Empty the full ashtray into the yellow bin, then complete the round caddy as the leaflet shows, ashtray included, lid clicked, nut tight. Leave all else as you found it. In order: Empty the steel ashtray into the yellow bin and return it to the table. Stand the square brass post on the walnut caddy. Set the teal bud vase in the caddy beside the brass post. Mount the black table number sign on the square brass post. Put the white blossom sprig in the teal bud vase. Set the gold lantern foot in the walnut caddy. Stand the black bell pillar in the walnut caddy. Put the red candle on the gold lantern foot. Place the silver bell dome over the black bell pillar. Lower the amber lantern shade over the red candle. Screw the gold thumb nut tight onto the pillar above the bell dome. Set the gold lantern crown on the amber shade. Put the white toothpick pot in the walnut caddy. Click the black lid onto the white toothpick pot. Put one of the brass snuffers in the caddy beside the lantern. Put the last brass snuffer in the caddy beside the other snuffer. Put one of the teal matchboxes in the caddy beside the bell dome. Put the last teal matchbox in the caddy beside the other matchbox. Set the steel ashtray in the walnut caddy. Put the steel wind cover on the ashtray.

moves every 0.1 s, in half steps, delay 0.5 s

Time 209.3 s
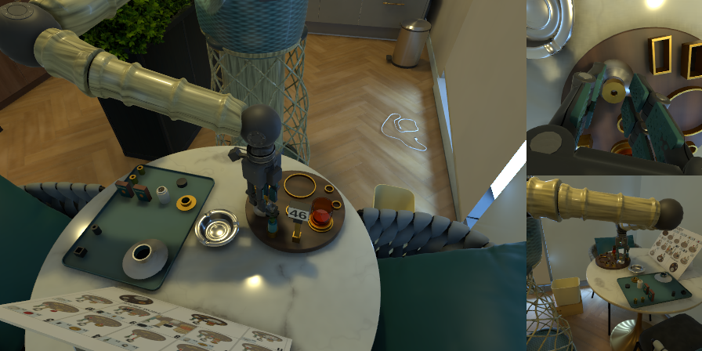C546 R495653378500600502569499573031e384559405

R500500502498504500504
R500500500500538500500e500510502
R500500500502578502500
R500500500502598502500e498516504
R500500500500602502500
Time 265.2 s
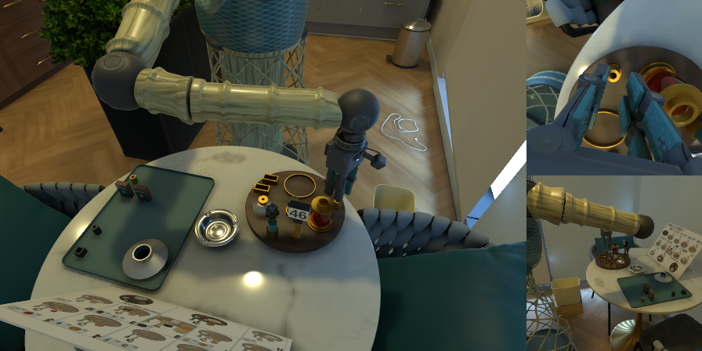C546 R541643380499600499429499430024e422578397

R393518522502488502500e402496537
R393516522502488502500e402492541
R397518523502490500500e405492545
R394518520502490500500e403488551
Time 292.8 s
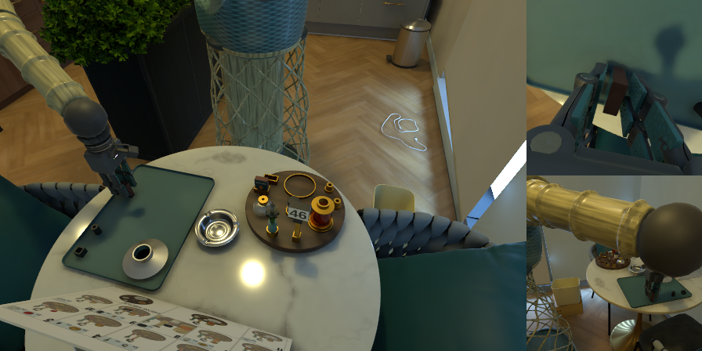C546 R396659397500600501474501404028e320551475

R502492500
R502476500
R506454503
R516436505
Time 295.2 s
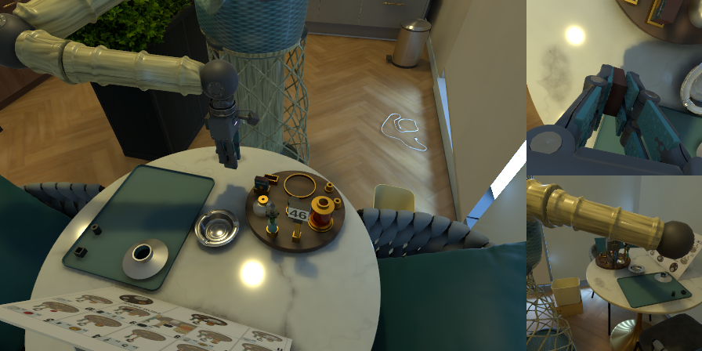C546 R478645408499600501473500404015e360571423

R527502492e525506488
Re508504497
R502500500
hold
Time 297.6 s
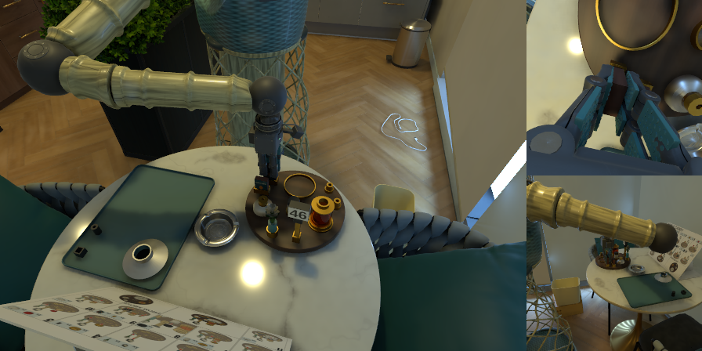C546 R500652403501600501473501404015e381579411

R502508500498500502500
R500514502
R500514502
R500512500
hold
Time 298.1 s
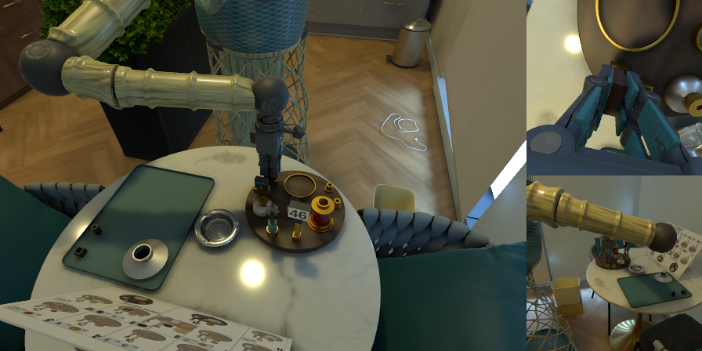C546 R500652404500600501473500404015e382579411

hold
R502500502500500500510
R500500502500500500507
hold
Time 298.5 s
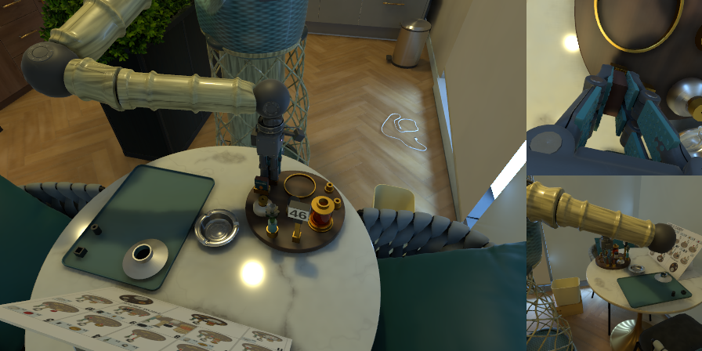C546 R501655404499600500473499404015e382580411

R500500500
R502498500
R502484500e498500502
R500468500
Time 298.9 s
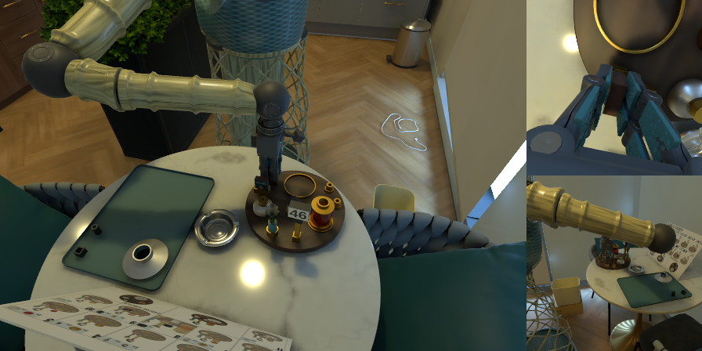C546 R501655404499600500473499404024e382580411

R498450500
R496440498496498500500
R483450490486496503500
R465472485475494508500e479480506
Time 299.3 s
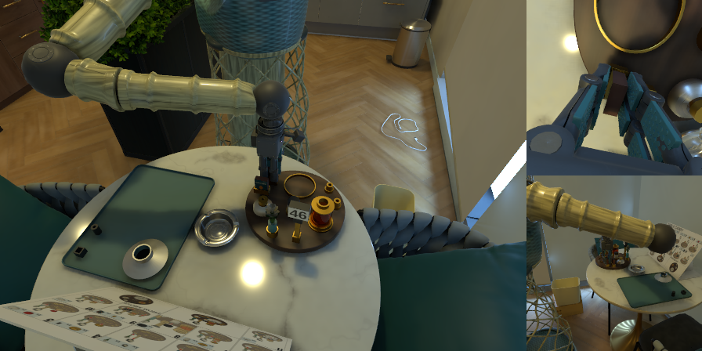C546 R501654404499600500473499404022e382580411

R458486478467492509500
R456496478465492509500
R456502478465492509500
R456504478465492507500
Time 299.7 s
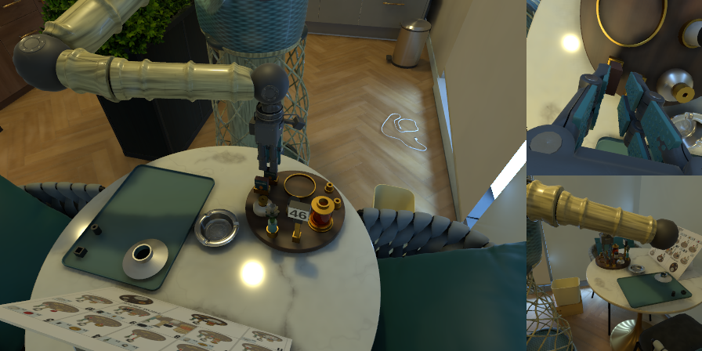C546 R500644403499600497474497404022e381575410

R456506478465492507500e468502521
R456508478465492507500e466506523
R458510480465492507500e468506523
R456510478465492505500e467504527
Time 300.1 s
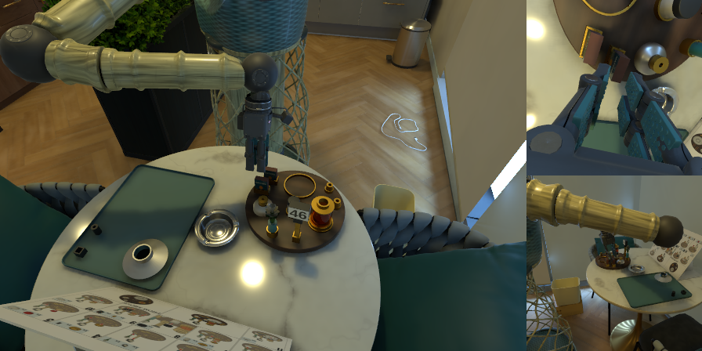C546 R489641398493595470481469407022e374570413

R458512480465492505500e463508529
R456518480463492505500
R457524482466492503500
R461528482468492503500
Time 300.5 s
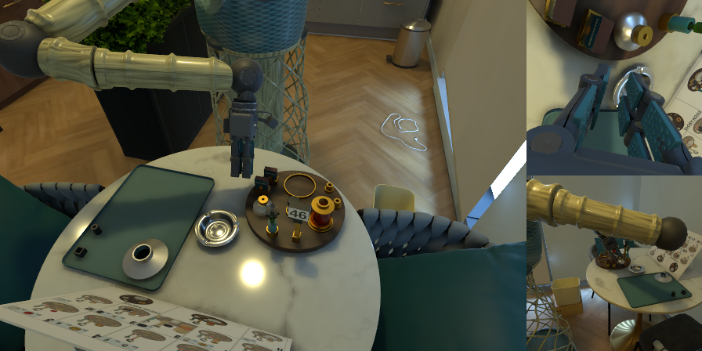C546 R479643393492584446489445417022e366571418

R473532489478494502500
R486530495488496501500
R496518498
hold
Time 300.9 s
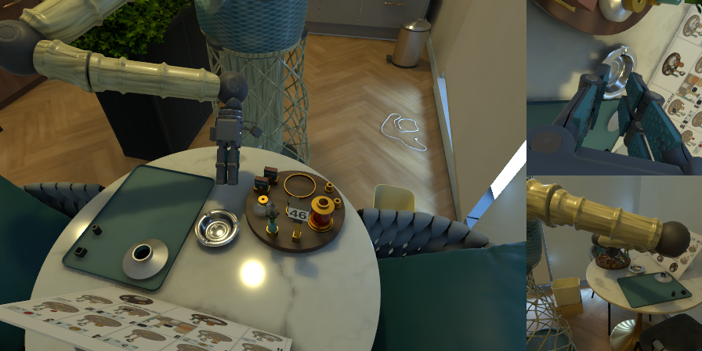C546 R470647388494567426495425434022e359573424

hold
hold
R500512496
R501524494
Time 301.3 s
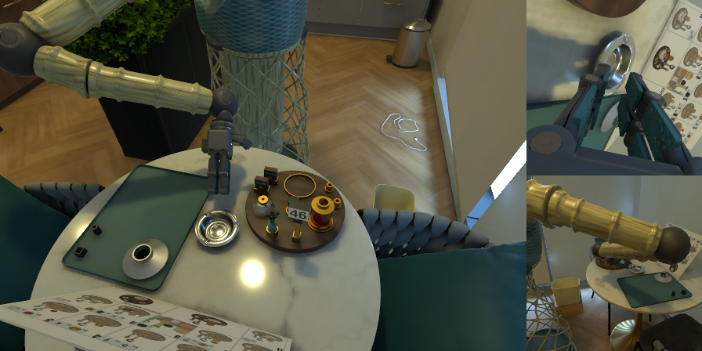C546 R466653387496558419498418442022e357575427

R499534490e506518503
R497536486
R498528482
R500520478
R500516474
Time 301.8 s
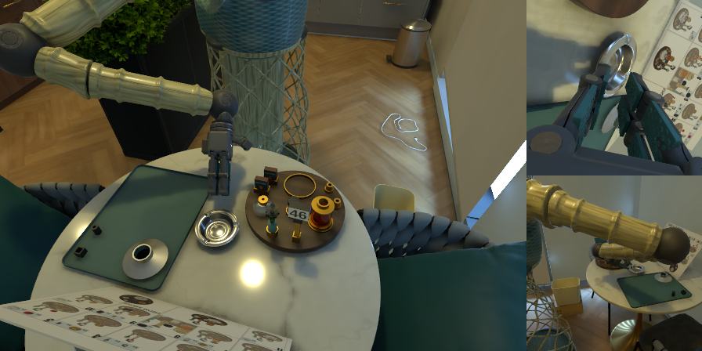C546 R466654386496558419498419442022e357576427

R498514474
R500512476
R500510480
hold
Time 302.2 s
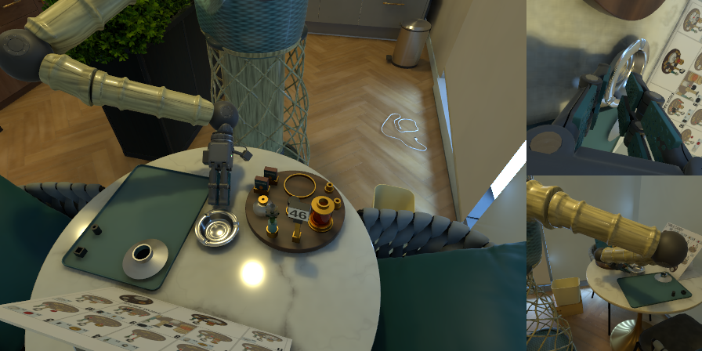C546 R466661383496558419498418442022e358579427

R500502496
hold
R500502498500500500487
hold
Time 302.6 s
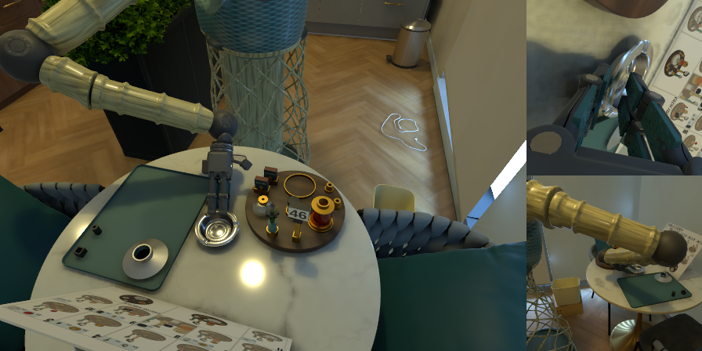C546 R465664377496558419498418442022e360579426

hold
hold
hold
hold
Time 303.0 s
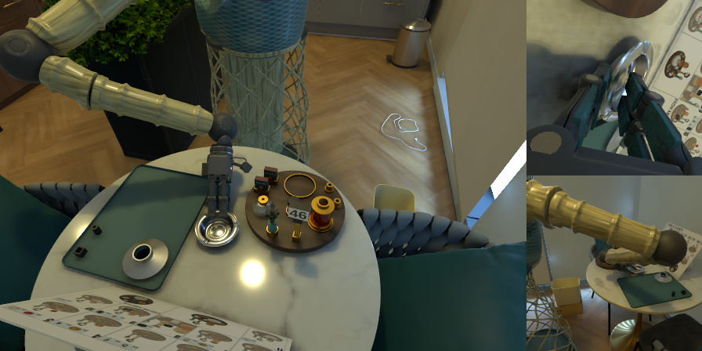C546 R465664377496558419498419442021e359578426

R500492500
R500478500
R502456502e489486505
R506436505
R519424510
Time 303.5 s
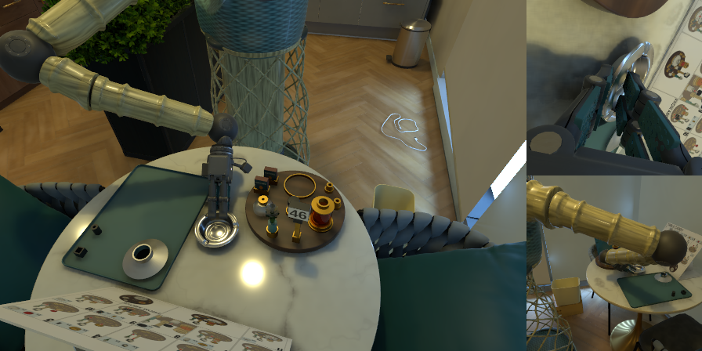C546 R465665376496558418498418442016e360579426

R538418520
R557428531502502500500
R572450543e554512459
R584470550502500500500e575526453
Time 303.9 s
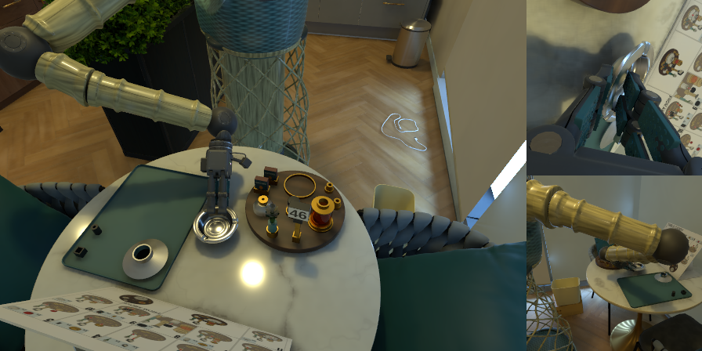C546 R466656377496558419498419442016e357575427

R590488552502500500500e589534450
R592496551502500500500e597538453
R592500553502500500500e600542457
R591502555504500500500e604542461
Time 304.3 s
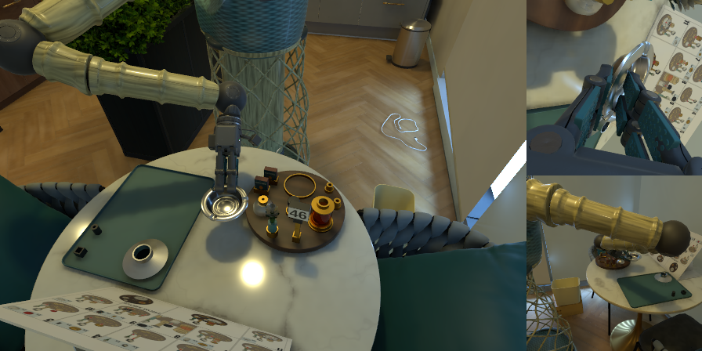C546 R477641383496559420497419441016e364573420

R590504552e605544470
R586512550502500500500
R580522548502498498500
R565534538
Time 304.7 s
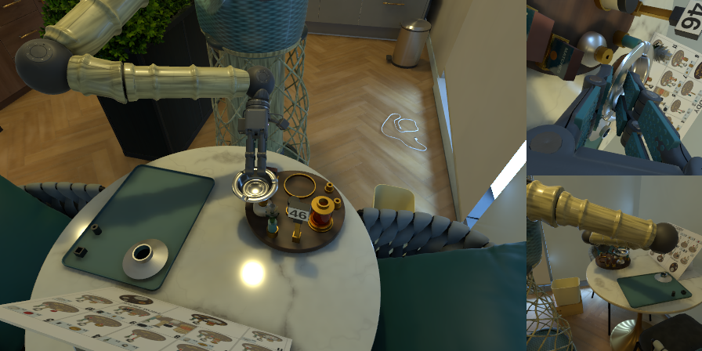C546 R493640393496561421497420440016e379578412

R548548529502500500500
R528550519
R513540507e511528509
R504526502e499518508
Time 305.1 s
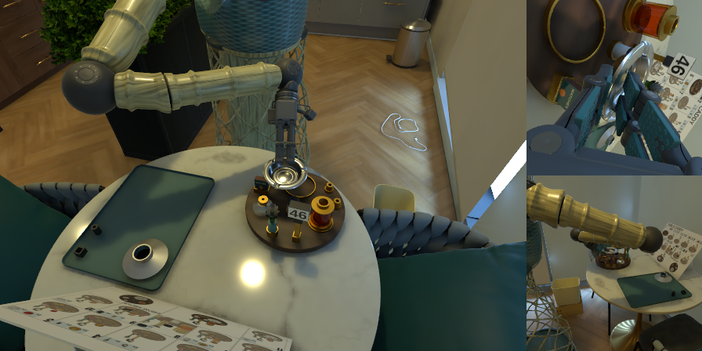C546 R514642405496562422497422438016e407590405

hold
hold
R500500500
hold
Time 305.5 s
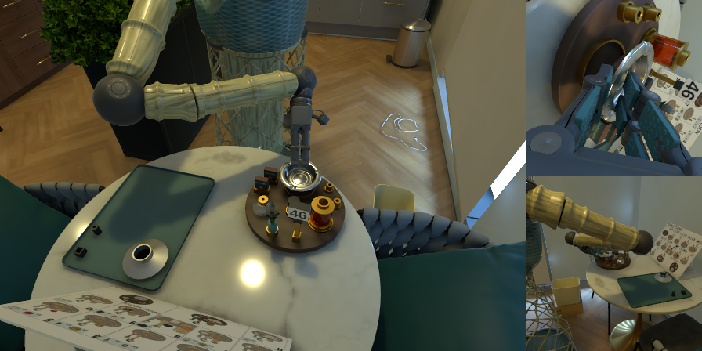C546 R522652409495563422497422437016e416597406

hold
hold
R500500500
hold
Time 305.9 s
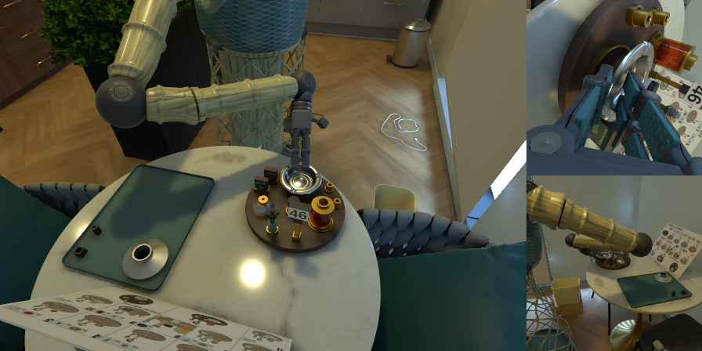C546 R522653409496563423497422437016e415598406

hold
R500506498
R500512496502500500500
R500516498
R500514500
R500508502
hold
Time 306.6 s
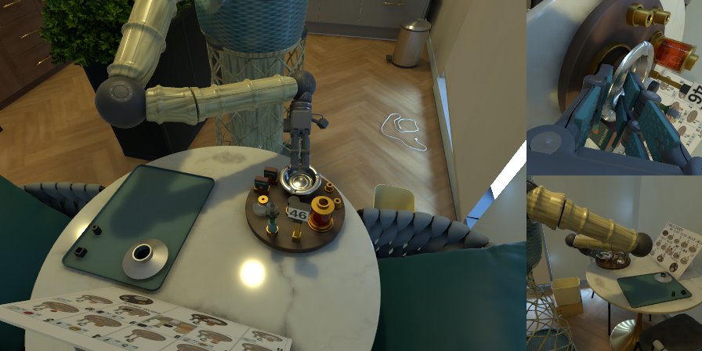C546 R521654409496563423497422437016e415598406

hold
R500500500500500500510
R500500498500500500508
R500498498
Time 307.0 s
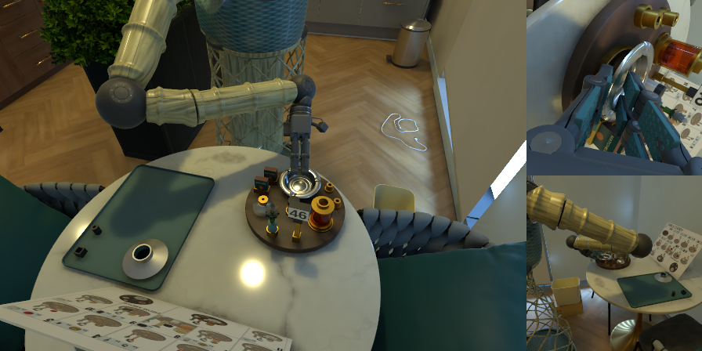C546 R521657409496564423497423436016e415599406

hold
R501500506
R501502512
R502500518
R502496522
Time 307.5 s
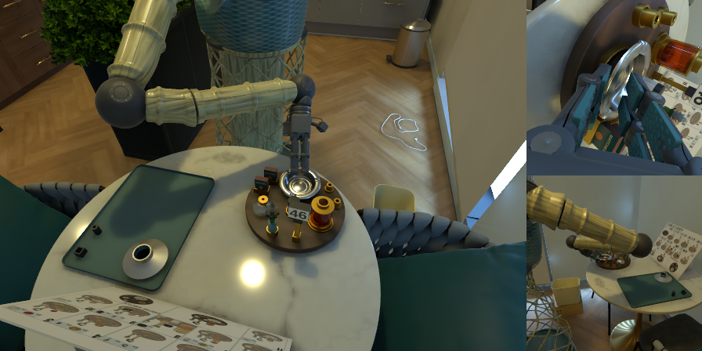C546 R521656408496563423497423437023e415599406

R501488530
R499482536
R481476528504500500500
R459474510508502501532e453490506
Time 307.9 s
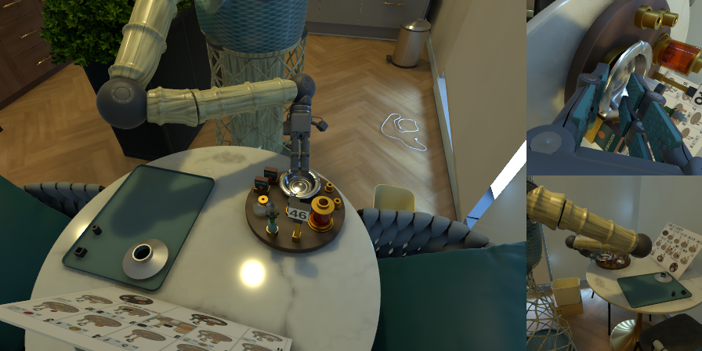C546 R522656411496564423497423436024e416599406

R430482494514502499500e413478512
R409494484518502500500e382468519
R398498478518500500500
R398500478518500498500
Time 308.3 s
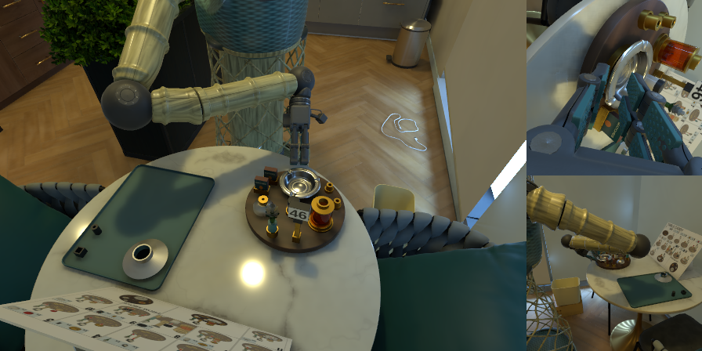C546 R520653417496565424497424436024e416600407

R402500475520502498500
R403500467520502500500e377444549
R406502457520502500500e382444555
R408504451520502498500e394442558
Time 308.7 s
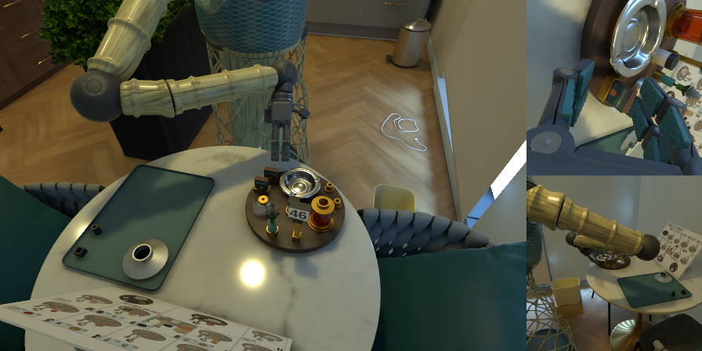C546 R502651415496573432496432427056e393593411

R413502442522502498500e406440556
R419504438522500500500e423444549
R424502431520500498500e437452546
R428502427520502498500e452460538
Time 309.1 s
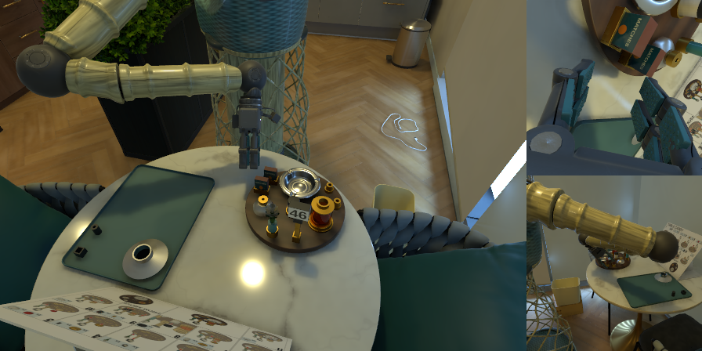C546 R481651408496582444495443418056e367581421

R433504423520502498500e467466527
R437504420520500500500e478474518
R441504420520500500500
R439504422520502498500
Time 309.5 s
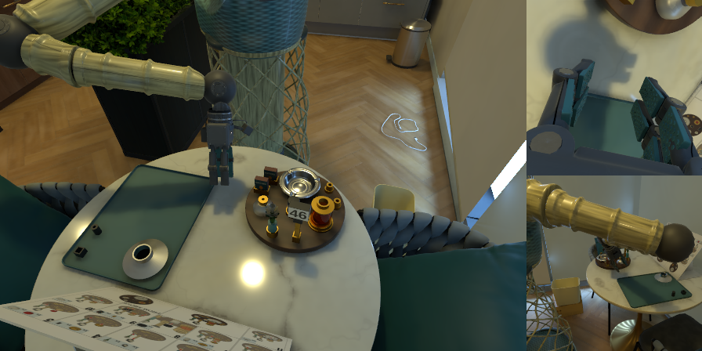C546 R465652396496590456494456411056e353571430

R437502420520502498500
R437502420520502498500
R437504420520500500500e509496489
R439504422518500500500e513502485
